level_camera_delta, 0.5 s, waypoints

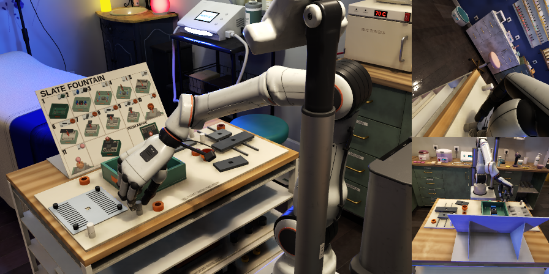R -214 690 1041, -28 93 26, -73 -3 -68, 4, tips 21 48 177, 22 84 179, 9 61 105, -14 57 94, -31 56 84. Base. Camera 740, -2 43 90, 100 5 0

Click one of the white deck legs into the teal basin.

R500484501500500500496t500508498i501490497m500500492r500500493l501501494
